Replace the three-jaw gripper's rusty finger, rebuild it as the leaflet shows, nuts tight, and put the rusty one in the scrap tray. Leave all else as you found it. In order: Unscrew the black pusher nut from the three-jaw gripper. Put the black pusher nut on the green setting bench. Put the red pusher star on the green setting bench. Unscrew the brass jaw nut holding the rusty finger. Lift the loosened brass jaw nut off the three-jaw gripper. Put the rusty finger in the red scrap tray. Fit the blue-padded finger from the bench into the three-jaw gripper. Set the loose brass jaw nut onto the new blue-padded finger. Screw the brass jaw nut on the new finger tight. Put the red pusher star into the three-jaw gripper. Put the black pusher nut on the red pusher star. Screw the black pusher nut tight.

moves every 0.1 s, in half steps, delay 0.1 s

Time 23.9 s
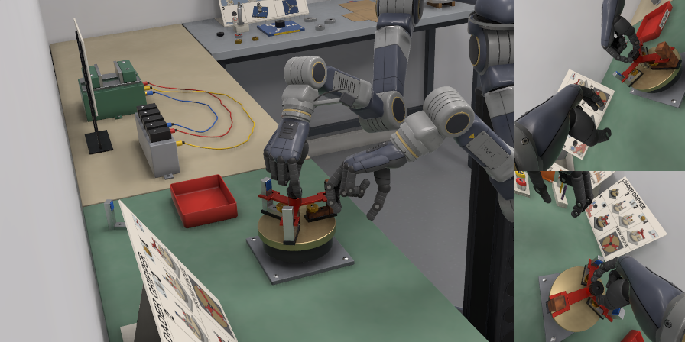C526 R507667567500600500454500411005t501532624i529560625m506544571r491540564l479540557e563657636 L532658525473594478595522476046t515484624i524423625m506423625r490460566l478461560e618671548

Rt496498500i504504500
Rt501496500i499506500
Rt510492500i491509500
Rt517491500i484508500
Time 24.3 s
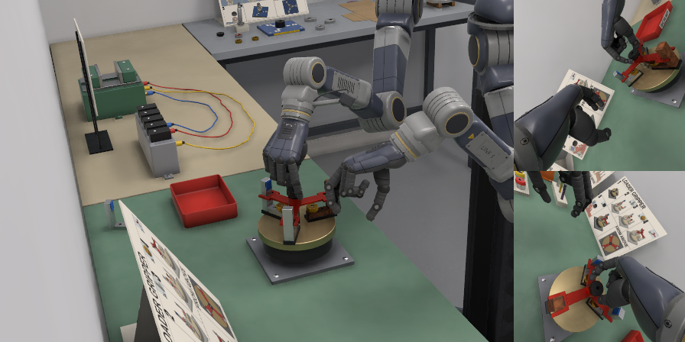C526 R506668567500600500454500411007t497531624i534563625m506544571r491540564l479540557e563657636 L532658525473594478595522476046t515484624i524423625m506423625r490460566l478461560e618671548

Rt517494500i484506500
Rt511501499i490499499
Rt505509498i497491498
Rt501515497i501485497
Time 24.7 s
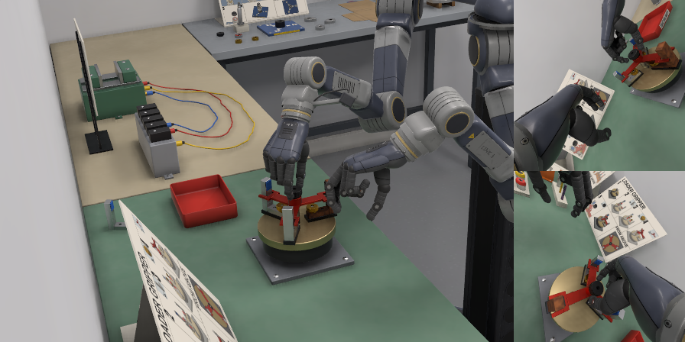C526 R507668567500600500454500411019t516523624i516572625m506544571r491540564l479540557e563657636 L532658525473594478595522476046t515484624i524423625m506423625r490460566l478461560e618671548

Rt497514497i502485497
hold
Rt496513497i503486497
Rt496514497i504486497
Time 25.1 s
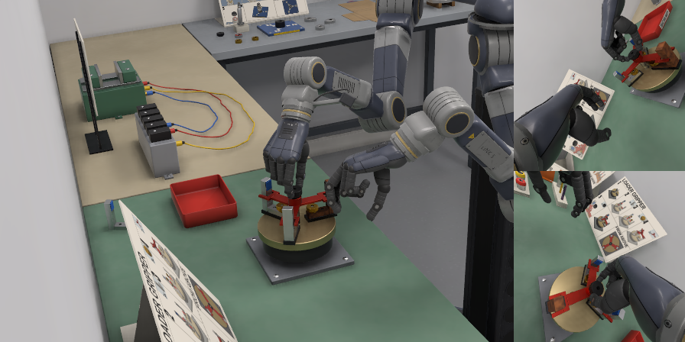C526 R507668567500600500454500411014t515527624i515567625m506544571r491540564l479540557e563657636 L532658525473594478595522476046t515484624i524423625m506423625r490460566l478461560e618671548

Rt496515497i506486497
Rt496517497i505485496
Rt497518497i504484496
Rt499518497i502484496
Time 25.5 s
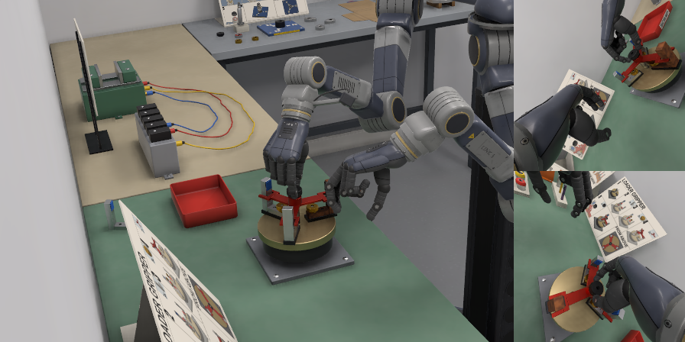C526 R507667567500600500454500411011t507528624i524565625m506544571r491540564l479540557e563657636 L532658525473594478595522476046t515484624i524423625m506423625r490460566l478461560e618671548

Rt501518497i500484496
Rt496504500i504498500
Rt496501500i504501500
Rt495500500i504503500
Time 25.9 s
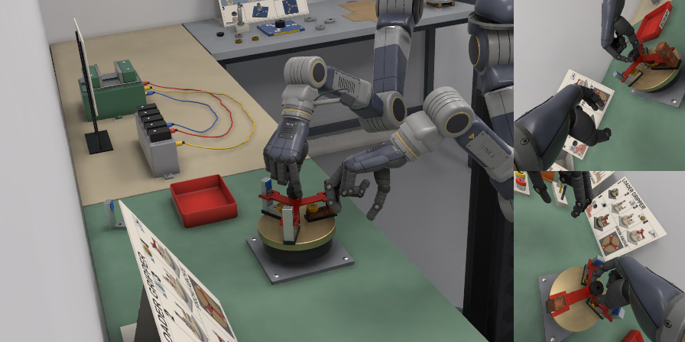C526 R507667567500600500454500411005t500532624i531560625m506544571r491540564l479540557e563657636 L532658525473594478595522476046t515484624i524423625m506423625r490460566l478461560e618671548

Rt499498500i501505500
Rt506494500i494508500
Rt514491500i486509500
Rt518492500i483507500
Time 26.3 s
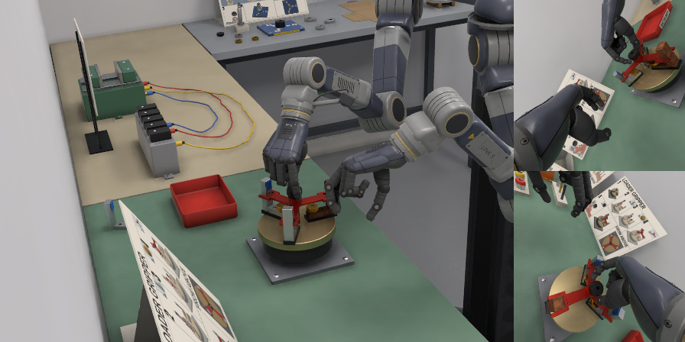C526 R506668567500600500454500411012t501529624i530567625m506544571r491540564l479540557e563657636 L532658525473594478595522476046t515484624i524423625m506423625r490460566l478461560e618671548

Rt513497499i487501500
Rt507506498i494494499
Rt502513498i500487498
Rt501515497i502485497
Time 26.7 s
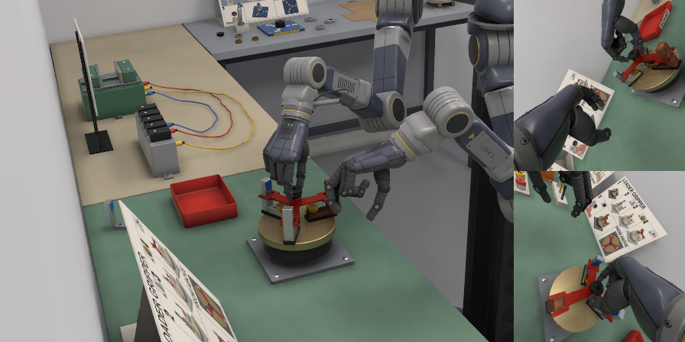C526 R507668567500600500454500411017t516525624i515570625m506544571r491540564l479540557e563657636 L532658525473594478595522476046t515484624i524423625m506423625r490460566l478461560e618671548

Rt498513497i503486497
Rt497513497
Rt496513497i504486496
Rt496515497i505486496
Rt495516497i505485496
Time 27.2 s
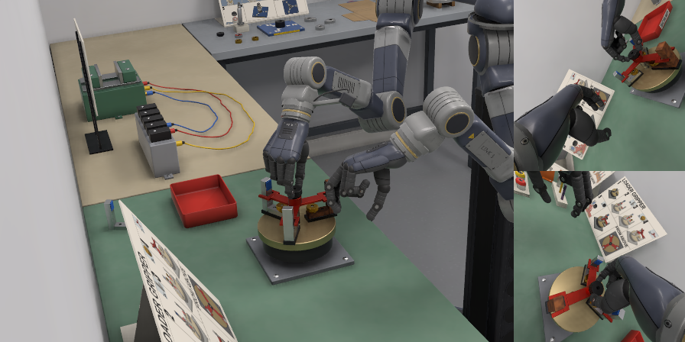C526 R507668567500600500454500411013t514527624i517567625m507544571r491540564l479540557e563657636 L532658525473594478595522476046t515484624i524423625m506423625r490460566l478461560e618671548

Rt496517497i504484496
Rt498518497i503484496
Rt500518497i501484496
Rt503518498i499485496
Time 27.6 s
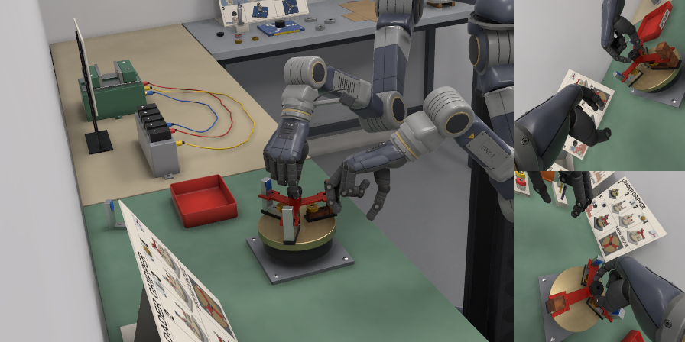C526 R507667567500600500454500411010t505529624i525564625m506544571r491540564l479540557e563657636 L532658525473594478595522476046t515484624i524423625m506423625r490460566l478461560e618671548

Rt497503500i504499500
Rt496499500i505503500
Rt497497500i503504500
Rt502494500i497507500
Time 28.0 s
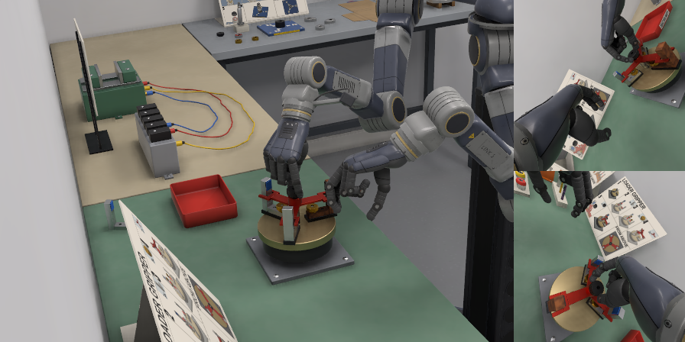C526 R507667567500600500454500411005t498532624i532561625m506544571r491540564l479540557e563657636 L532658525473594478595522476046t515484624i524423625m506423625r490460566l478461560e618671548

Rt511492500i489509500
Rt517492500i483508500
Rt516496499i485504500
Rt510502499i492497500
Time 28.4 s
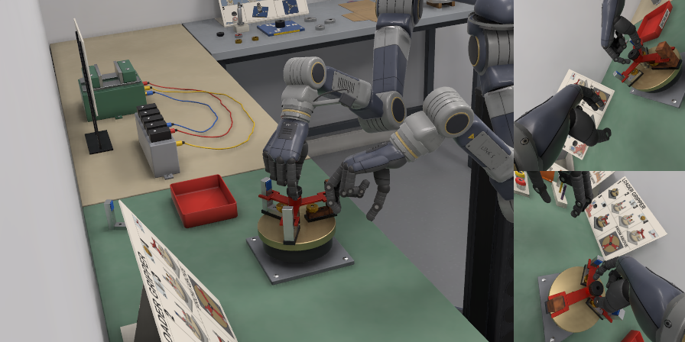C526 R506668567500600500454500411017t507525624i523570625m506544571r491540564l479540557e563657636 L532658525473594478595522476046t515484624i524423625m506423625r490460566l478461560e618671548

Rt504510498i498489498
Rt501515497i501485497
Rt498514497i502486497
Rt497513497i503486497
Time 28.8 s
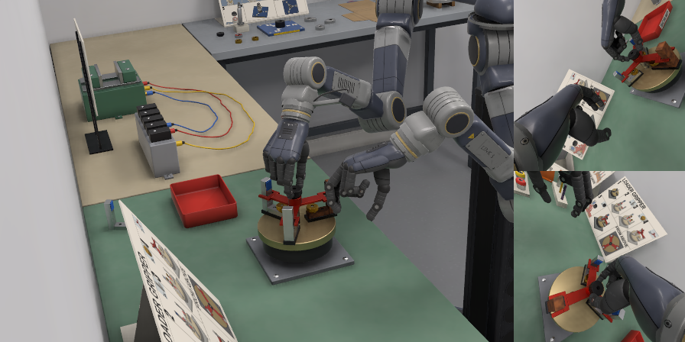C526 R507668567500600500454500411014t516527624i515568625m507544571r491540564l479540557e563657636 L532658525473594478595522476046t515484624i524423625m506423625r490460566l478461560e618671548

Rt497513497i504486497
Rt496514497i505486496
Rt496515497i505485496
Rt496517497i504485496
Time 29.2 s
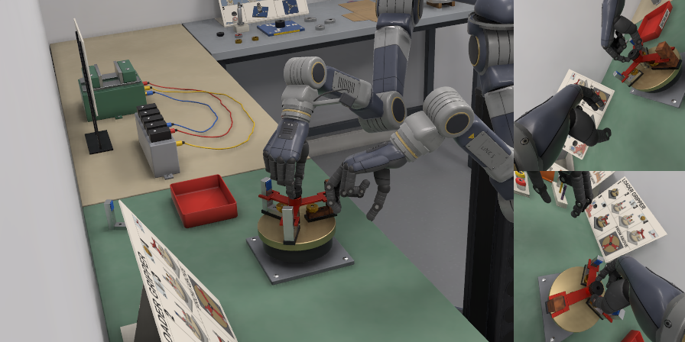C526 R507667567500600500454500411013t512527624i520567625m506544571r491540564l479540557e563657636 L532658525473594478595522476046t515484624i524423625m506423625r490460566l478461560e618671548

Rt497518497i503484496
Rt499518497i502484496
Rt501518498i500484496
Rt497504500i504498500
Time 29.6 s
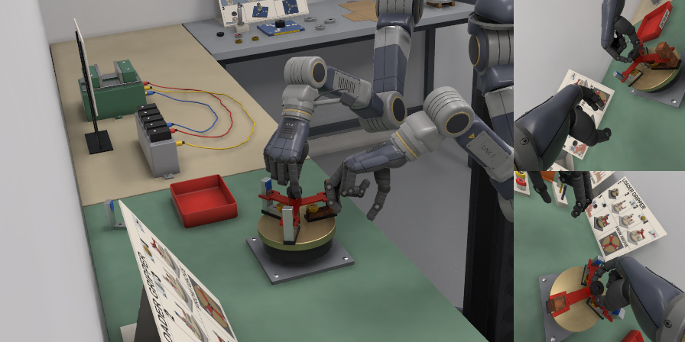C526 R507667567500600500454500411006t502531624i529561625m506544571r491540564l479540557e563657636 L532658525473594478595522476046t515484624i524423625m506423625r490460566l478461560e618671548

Rt496500500i504502500
Rt496499500i504504500
Rt500497500i500505500
Rt508493500i493508500
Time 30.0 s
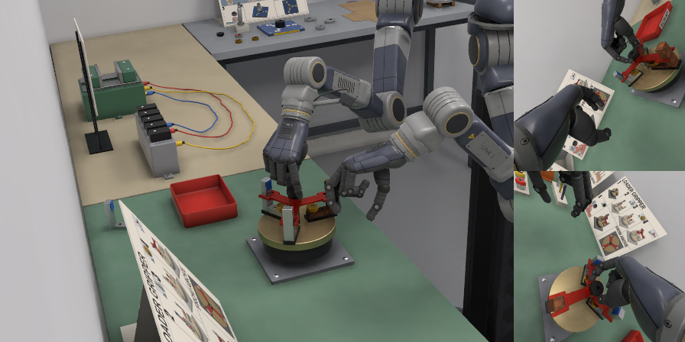C526 R506668567500600500454500411007t497532624i534563625m506544571r491540564l479540557e563657636 L532658525473594478595522476046t515484624i524423625m506423625r490460566l478461560e618671548

Rt515491500i485508500
Rt517493500i483506500
Rt512499499i488500499
Rt506507499i496492499
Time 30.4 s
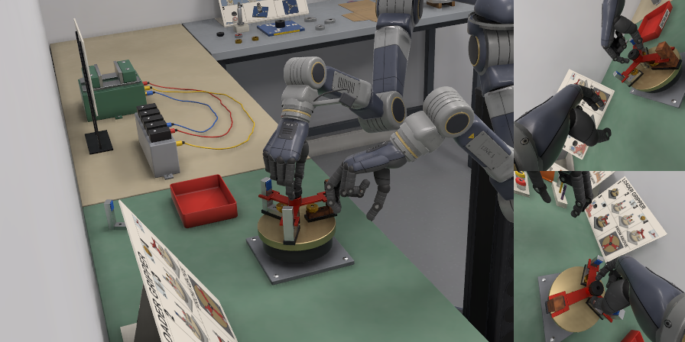C526 R507668567500600500454500411019t513523624i517572625m506544571r491540564l479540557e563657636 L532658525473594478595522476046t515484624i524423625m506423625r490460566l478461560e618671548

Rt502514497i501486498
Rt501515497i502485497
Rt497513497i502486497
Rt497513497i503486497
Rt496514496i505486496
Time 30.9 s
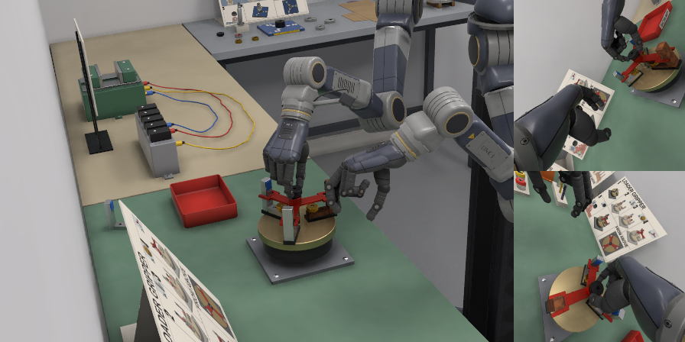C526 R506668567500600500454500411014t516527624i515567625m507544571r491540564l479540557e563657636 L532658525473594478595522476046t515484624i524423625m506423625r490460566l478461560e618671548

Rt496515497i506486496
Rt496516497i505485496
Rt497518497i504485496
Rt499518497i502484496
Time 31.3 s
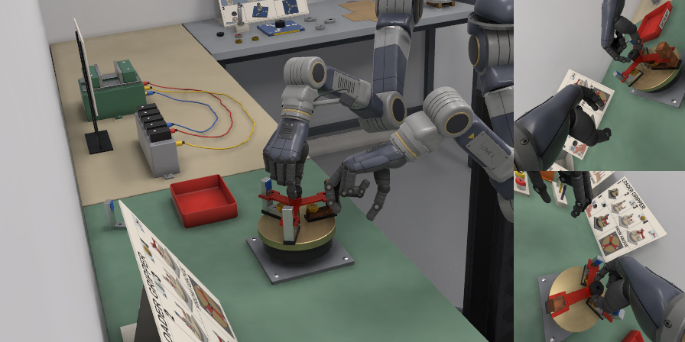C526 R506667567500600500454500411012t509528624i523566625m506544571r491540564l479540557e563657636 L532658525473594478595522476046t515484624i524423625m506423625r490460566l478461560e618671548

Rt500518497i500484496
Rt503517498
Rt496502500i504500500
Rt495499500i504503500
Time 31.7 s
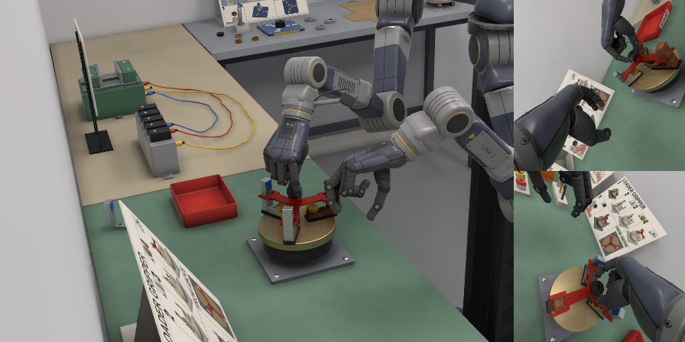C526 R507667567500600500454500411004t501533624i530560625m506544571r491540564l479540557e563657636 L532658525473594478595522476046t515484624i524423625m506423625r490460566l478461560e618671548

Rt498497500i503505500
Rt504494500i496508500
Rt513491500i488509500
Rt517492500i483508500
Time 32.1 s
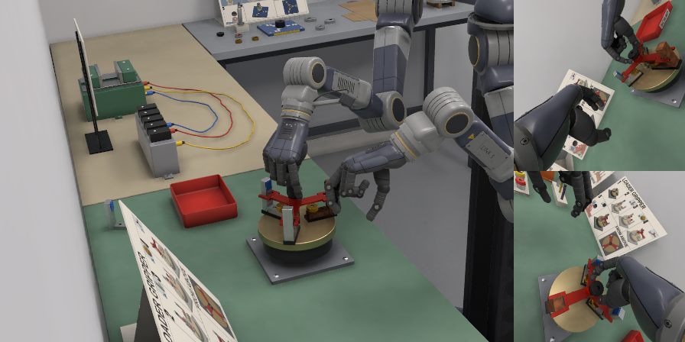C526 R506668567500600500454500411009t498530624i532565625m506544571r491540564l479540557e563657636 L532658525473594478595522476046t515484624i524423625m506423625r490460566l478461560e618671548

Rt515496499i486503500
Rt508504499i493495500
Rt503512498i499488498
Rt501516497i502484497
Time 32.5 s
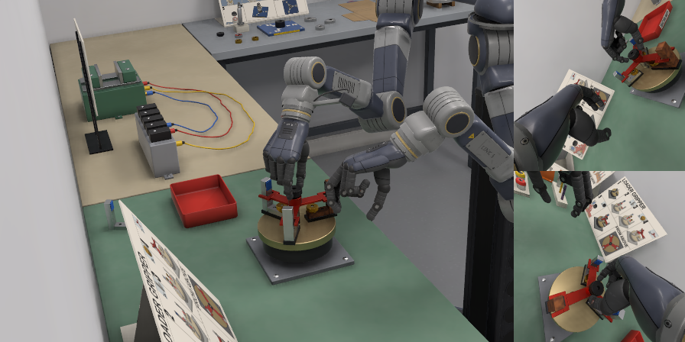C526 R507668567500600500454500411020t515523624i515572625m506544571r491540564l479540557e563657636 L532658525473594478595522476046t515484624i524423625m506423625r490460566l478461560e618671548

Rt498513497i502486497
Rt497513497i503486497
Rt496513497i504486496
Rt496515497i505486496
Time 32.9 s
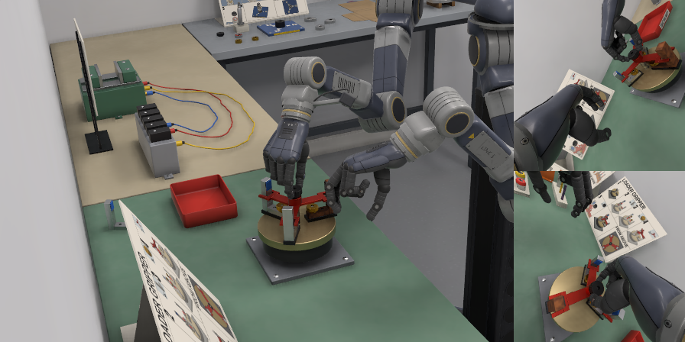C526 R507668567500600500454500411014t515527624i516567625m506544571r491540564l479540557e563657636 L532658525473594478595522476046t515484624i524423625m506423625r490460566l478461560e618671548

Rt496516497i505485496
Rt496517497i504485496
Rt498518497i503484496
Rt499518497i501484496
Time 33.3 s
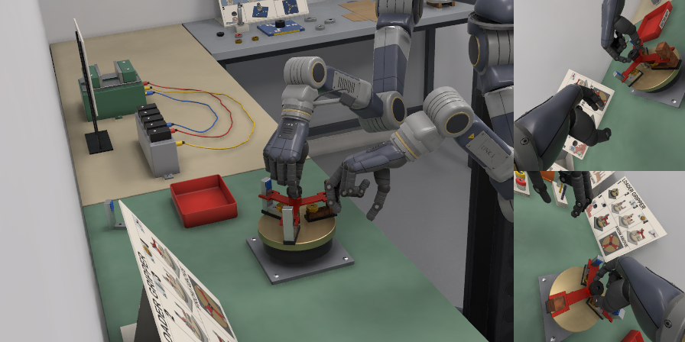C526 R507667567500600500454500411011t507528624i524565625m506544571r491540564l479540557e563657636 L532658525473594478595522476046t515484624i524423625m506423625r490460566l478461560e618671548

Rt502518498i499485496
Rt496503500i503499500
Rt496500500i505502500
Rt496499500i504503500
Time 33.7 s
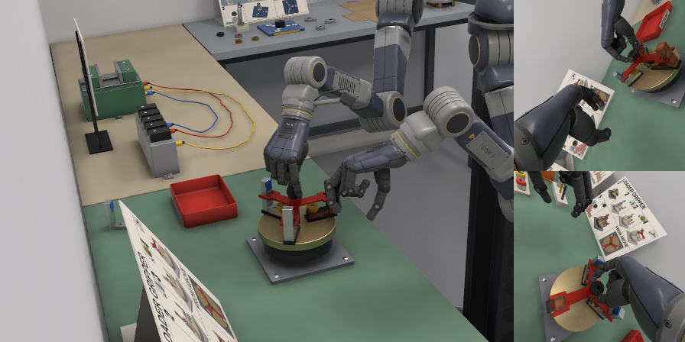C526 R507667567500600500454500411005t499532624i531561625m506544571r491540564l479540557e563657636 L532658525473594478595522476046t515484624i524423625m506423625r490460566l478461560e618671548

Rt501496500i499506500
Rt509492500i491509500
Rt517491500i484509500
Rt517493499i484505500
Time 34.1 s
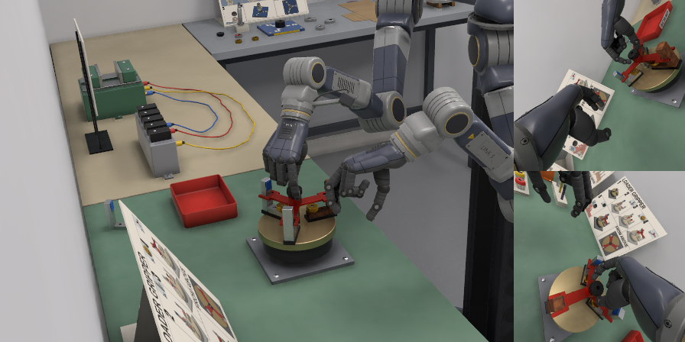C526 R506668567500600500454500411014t503527625i527569625m506544571r491540564l479540557e563657636 L532658525473594478595522476046t515484624i524423625m506423625r490460566l478461560e618671548

Rt511500499i490498500
Rt505509498i497490498
Rt501515497i501485497
Rt498514497i502485497
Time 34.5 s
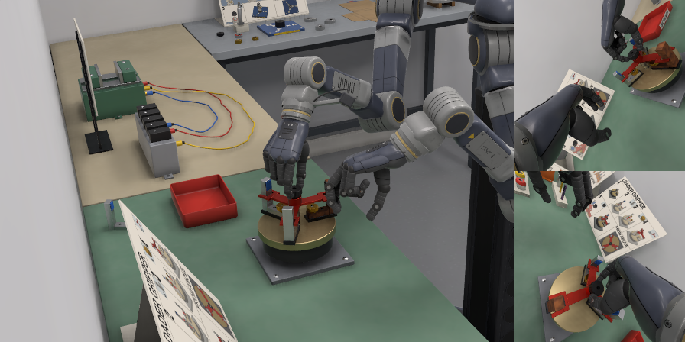C526 R506668567500600500454500411015t517526624i515568625m507544571r491540564l479540557e563657636 L532658525473594478595522476046t515484624i524423625m506423625r490460566l478461560e618671548

Rt497513497
Rt497513497i504486497
Rt496514497i505486496
Rt496515497i506485496
Rt496517497i505485496
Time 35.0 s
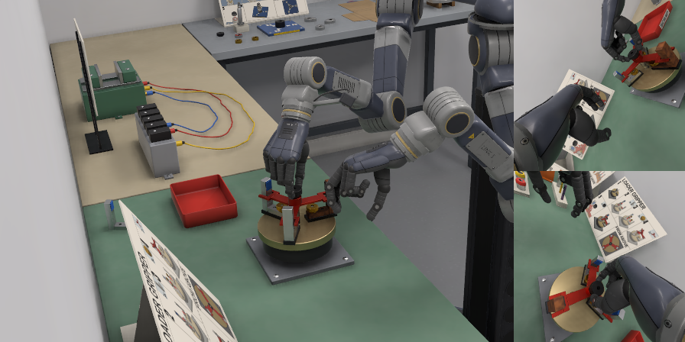C526 R507667567500600500454500411013t513527624i518567625m506544571r491540564l479540557e563657636 L532658525473594478595522476046t515484624i524423625m506423625r490460566l478461560e618671548

Rt497518497i503484496
Rt499518498i502484496
Rt501518498i500484496
Rt505514499i499488497
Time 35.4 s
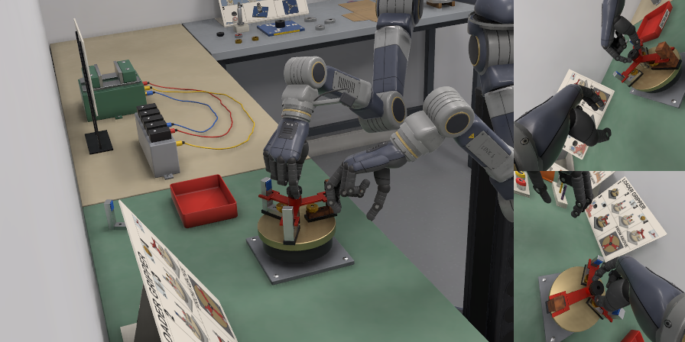C526 R507667567500600500454500411009t504530624i526564625m506544571r491540564l479540557e563657636 L532658525473594478595522476046t515484624i524423625m506423625r490460566l478461560e618671548

Rt503508499i499494498
Rt497501500i502501500
Rt495499499i504504500
Rt499496499i501506500
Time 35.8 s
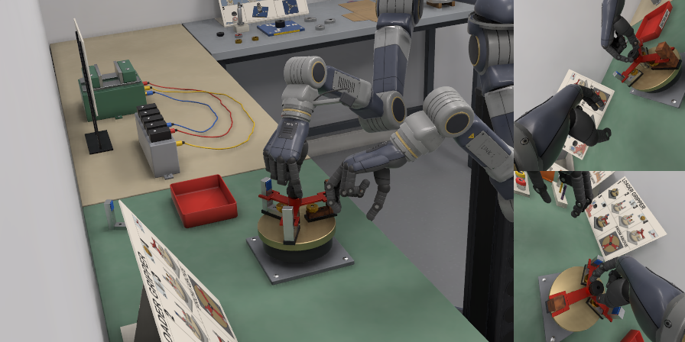C526 R507667567500600500454500411004t501533624i531560625m506544571r491540564l479540557e563657636 L532658525473594478595522476046t515484624i524423625m506423625r490460566l478461560e618671548

Rt506493500i494509500
Rt514491500i487509500
Rt516493500i485506500
Rt498501500i501499500
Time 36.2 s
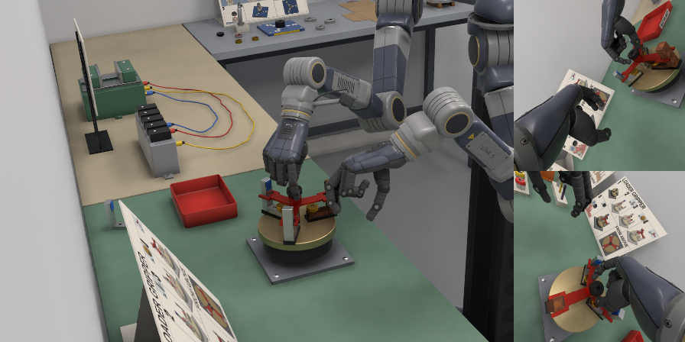C526 R506668567500600500454500411015t504526624i527569625m506544571r491540564l479540557e563657636 L532658525473594478595522476046t515484624i524423625m506423625r490460566l478461560e618671548

Rt502499500i497500500m500500502r500500501l500500501
Rt504498500i496500500m500500503l500500502
Rt508503500i492504500l500499502
Rt504506500i495498500
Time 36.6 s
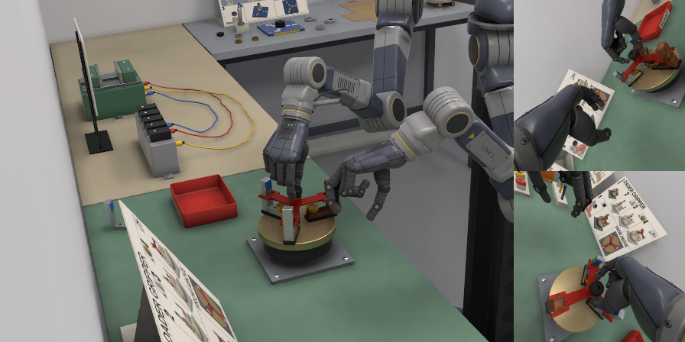C526 R506668567500600500454500411019t511524624i520571625m506544573r491540565l478540558e563657636 L532658525473594478595522476046t515484624i524423625m506423625r490460566l478461560e618671548

Rt501505500
Rt501500500i499496500
Ri500495500
Ri500495500
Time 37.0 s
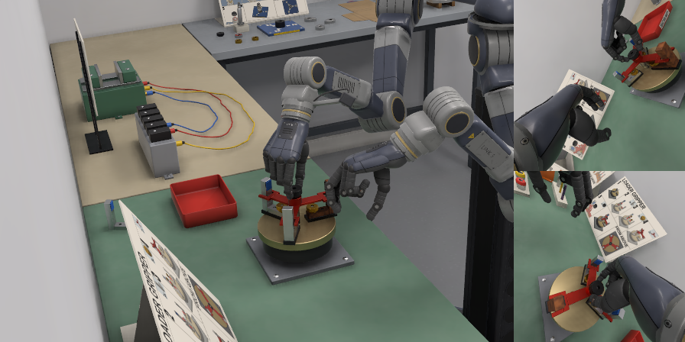C526 R506668567500600500454500411016t515525625i515569626m507544574r491540565l478539559e563657636 L532658525473594478595522476046t515484624i524423625m506423625r490460566l478461560e618671548

Rt500504499i500498499
Rt501509498i501495498m500500499r500500499l501500499
Rt501514497i502491498m500500497r500500497l501500497
Ri501490498
Rm500500497r500500497l501500497
Ri501489497m500500497r500500497l501501497
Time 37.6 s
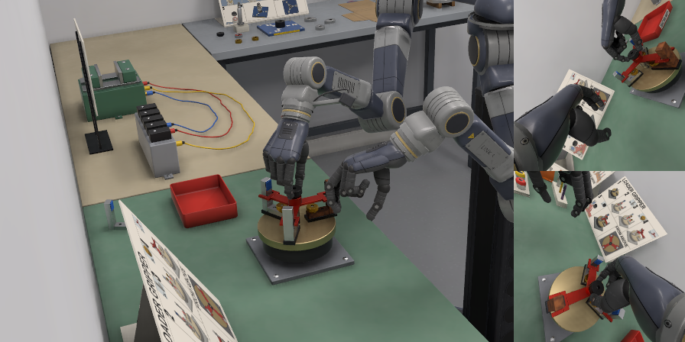C526 R506668567500600500454500411013t515528624i515568625m507544571r491540563l479539557e563657636 L532658525473594478595522476046t515484624i524423625m506423625r490460566l478461560e618671548

Rm500500497
Rm500500497r499500497l500500498
Rm500500497r499500497l500500498
hold
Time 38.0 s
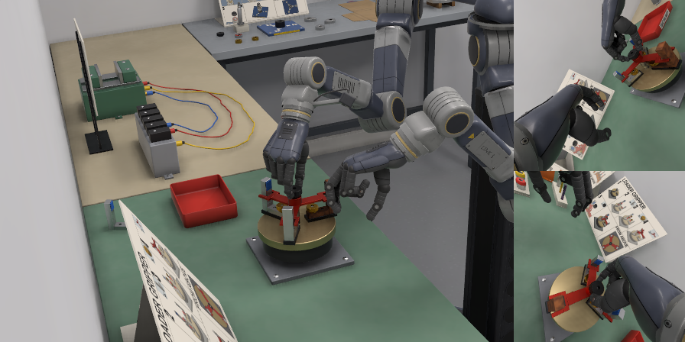C526 R506668567500600500454500411014t515527624i515568625m507544568r491540560l479540554e563657636 L532658525473594478595522476046t515484624i524423625m506423625r490460566l478461560e618671548

Rm500500497r500501498l500501498
hold
hold
Rm500501498r500502499l500501499
hold
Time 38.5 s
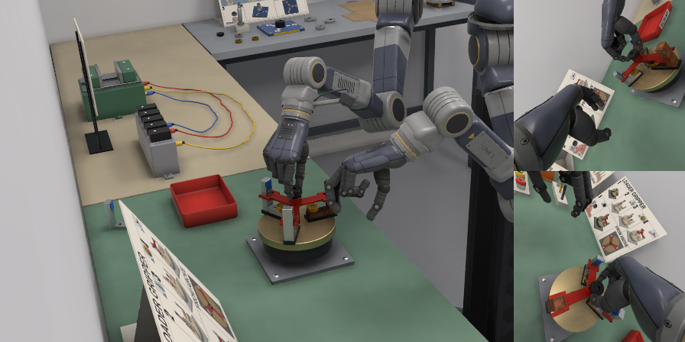C526 R507668567500600500454500411014t515527624i515568625m507545563r490542557l478541551e563657636 L532658525473594478595522476046t515484624i524423625m506423625r490460566l478461560e618671548

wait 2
Rt501509498i501491498m500500501r500500501l500500501
Rt500498500i500502500m500500502r500499502
Rt500495500i500505500m500500503l500499502
Rr500499502l501499502
Rm500500502r500500502l501499502
Rm500499502r500500502
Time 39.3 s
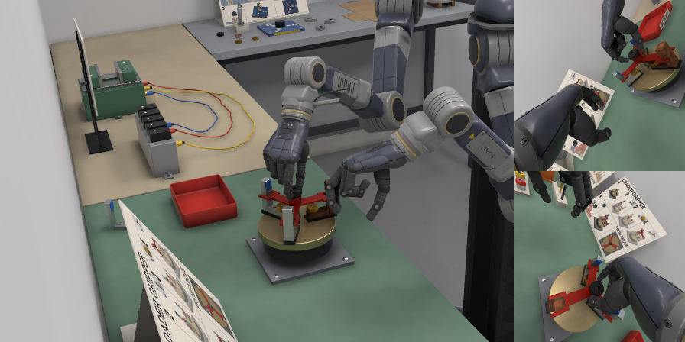C526 R506668567500600500454500411021t515523624i515572625m507545566r490541559l479540553e563657636 L532658525473594478595522476046t515484624i524423625m506423625r490460566l478461560e618671548

Rr500500502l500500501
Rt500504500i500496500m500500502l500500501
Rt501511499i501489499l500500501
Rt501516497i502484497r500500501
Rt498515497i502485497m500500501
Rl500500501
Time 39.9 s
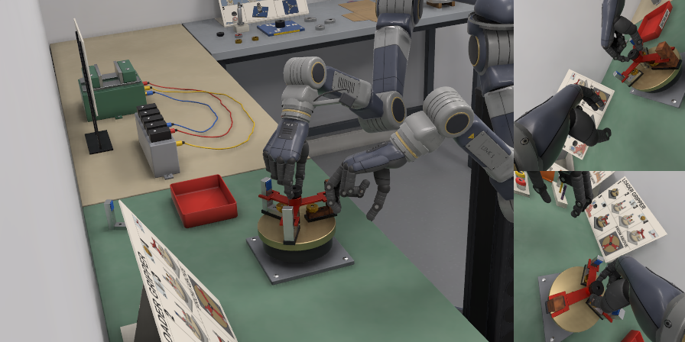C526 R506668567500600500454500411014t515527624i515568625m507545568r490541561l479540555e563657636 L532658525473594478595522476046t515484624i524423625m506423625r490460566l478461560e618671548

Rt497514496i503486496r500500501
Rt497515497i505486496
Rt496516497i505485496
Rt497517497i505485496
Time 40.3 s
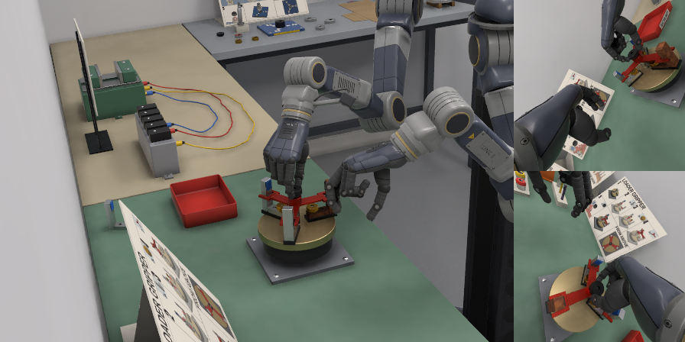C526 R507668567500600500454500411013t511527624i518567625m507544569r490541562l478540556e563657636 L532658525473594478595522476046t515484624i524423625m506423625r490460566l478461560e618671548

Rt498518497i503484496
Rt500518497i502484496m500500501
Rt502518498i500485496
Rt496504500i503498500
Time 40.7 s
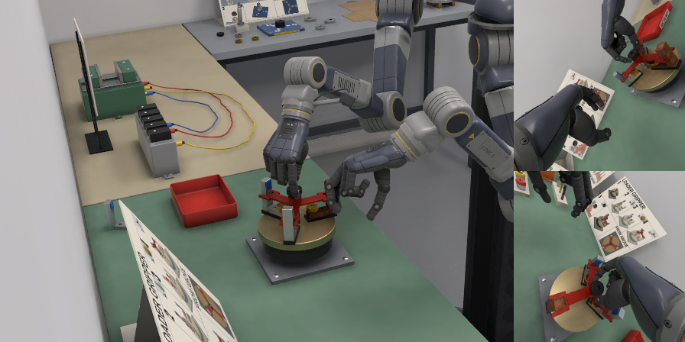C526 R507667567500600500454500411008t502531624i527563625m507544569r490541562l478540556e563657636 L532658525473594478595522476046t515484624i524423625m506423625r490460566l478461560e618671548

Rt496501500i504501500
Rt496499500i504502500
Rt500497500i501504500
Rt506493500i494507500
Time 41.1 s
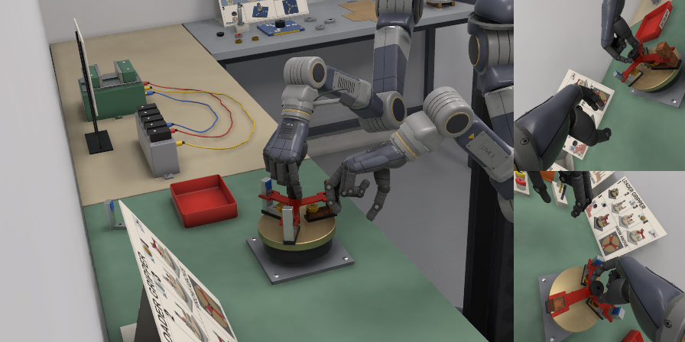C526 R506668567500600500454500411006t497532625i532562625m507544570r490541562l478540556e563657636 L532658525473594478595522476046t515484624i524423625m506423625r490460566l478461560e618671548

Rt513491500i487509500
Rt516492500i485507500
Rt512498499i489501499
Rt507506499i495493499
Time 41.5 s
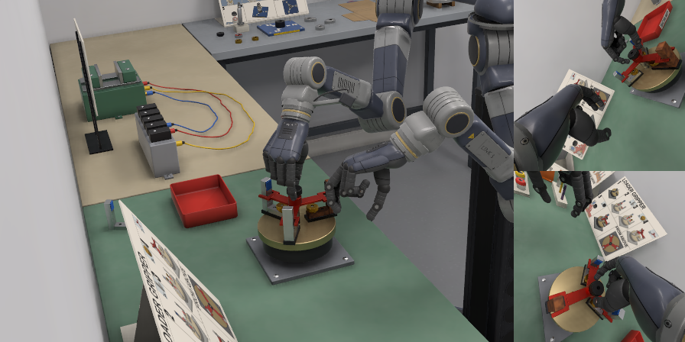C526 R506668567500600500454500411019t508524625i521571625m507544570r490541562l478540556e563657636 L532658525473594478595522476046t515484624i524423625m506423625r490460566l478461560e618671548

Rt503514498i499486498
Rt502515497i501485497
Rt498514497i502486497
Rt497514496i503486496
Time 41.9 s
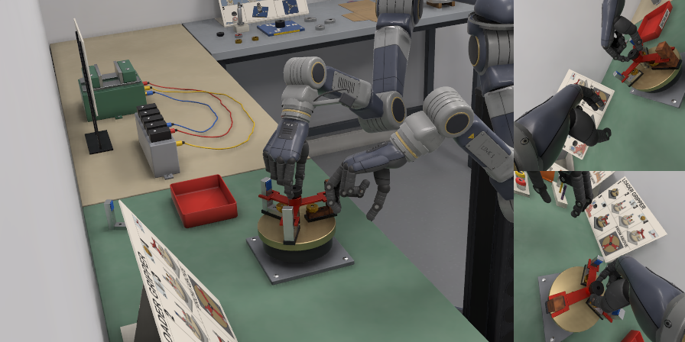C526 R507668567500600500454500411014t515527625i515568625m507544570r490541562l478540556e563657636 L532658525473594478595522476046t515484624i524423625m506423625r490460566l478461560e618671548

Rt496515496i504486496
Rt497516497i505486496
Rt497517497i505485496
Rt498518497i504485496
